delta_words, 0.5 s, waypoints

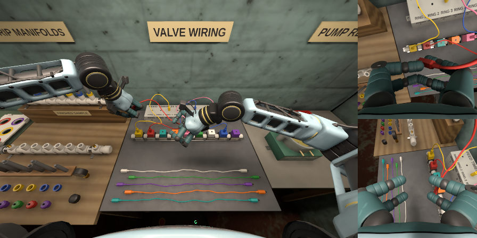R -20 372 265, -74 67 9, 14 2 99, 37, tips 19 -26 111, 19 26 111, -19 27 111, -19 -26 111. L -200 357 341, 4 96 27, 98 2 -19, 1, tips 19 19 116, 19 2 97, -19 -4 107, -19 4 107. Base. Head 0 49. Camera 590, 0 75 66, 100 0 0

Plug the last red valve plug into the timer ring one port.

R down 1 near 1 tipaway 0t500500501i500500501m500500500r500501499 L left 9 down 59 near 78 tipnear 1 ccw 8 close 1t500473470i500508498m500522475r500479476 B500500500
